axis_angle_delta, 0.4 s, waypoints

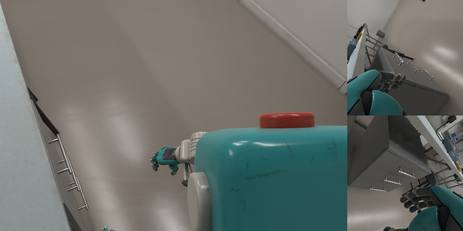R 226 -257 223, 0 0 -100, 100 0 0, 36, tips 10 8 82, 14 53 83, 3 54 83, -8 54 80, -19 56 72. L 272 -40 216, 0 0 -100, -70 72 0, 63, tips 10 8 81, 14 -69 82, 3 -70 83, -8 -70 80, -19 -69 68. Camera 160 76 906, 11 -60 -79, -95 -29 8

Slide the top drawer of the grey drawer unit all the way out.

right position: 0.0 0.0 -3.9; rotation: -0.38 -0.92 0.10 0.1; gripper: 3.6; thumb: 0.0 0.0 0.0; index: 0.0 0.1 0.0; middle: 0.0 0.0 0.1; ring: 0.0 0.0 0.0; little: 0.0 0.0 0.0
left position: 0.0 0.0 -4.0
